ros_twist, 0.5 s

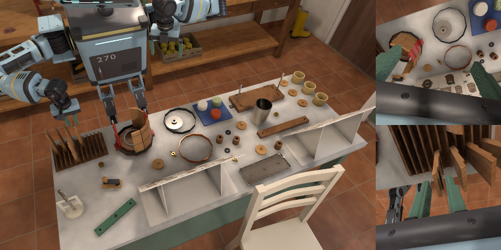R 371 -285 172, 0 -1 -100, 4 -100 1, 24. L 362 186 429, 0 0 -100, 49 87 0, 110. Base. Camera 1258 -109 1094, -57 26 -78, 39 92 3

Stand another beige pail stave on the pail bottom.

right_twist: {linear: {x: 0.000, y: -0.001, z: -0.010}, angular: {x: 0.01, y: -0.01, z: 0.00}}
right_gripper: {position: 0.000}
left_twist: {linear: {x: 0.000, y: 0.000, z: 0.000}, angular: {x: 0.00, y: 0.00, z: 0.00}}
left_gripper: {position: 0.110}
cmd_vel: {linear: {x: 0.000, y: 0.000}, angular: {z: 0.000}}
